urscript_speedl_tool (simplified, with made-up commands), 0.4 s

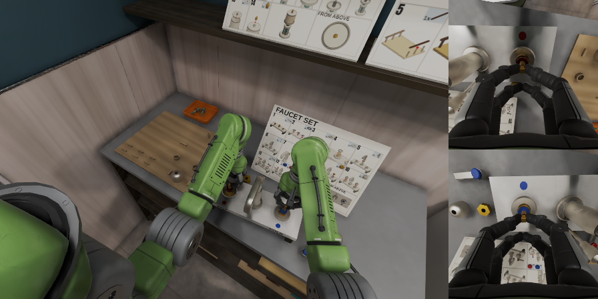R 213 667 351, 0 100 0, -91 0 42, 2, tips 18 -8 147, 18 10 147, -18 4 145, -18 -6 145. L 26 668 439, -1 100 0, -90 -1 44, 2, tips 18 7 146, 18 -11 146, -18 -6 145, -18 4 145. Base. Head 20 49. Camera 1602, 0 75 66, 100 0 0

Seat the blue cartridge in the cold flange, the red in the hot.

right: speedl(in_tool([0.000, 0.001, 0.002, 0.02, -0.01, -0.02]), a=5)
right: rq_move(255)
right: set_thumb([0.000, -0.041, 0.022])
right: set_index([0.003, 0.062, 0.034])
right: set_middle([0.000, 0.049, 0.029])
right: set_ring([0.000, -0.047, 0.026])
left: speedl(in_tool([0.000, 0.000, 0.000, 0.00, 0.00, -0.01]), a=5)
left: rq_move(255)
left: set_thumb([0.000, 0.036, 0.020])
left: set_index([0.000, -0.052, 0.029])
left: set_middle([0.000, -0.049, 0.028])
left: set_ring([0.000, 0.048, 0.030])
set_base([0.000, 0.000, 0.000])
set_head([0.00, 0.00])
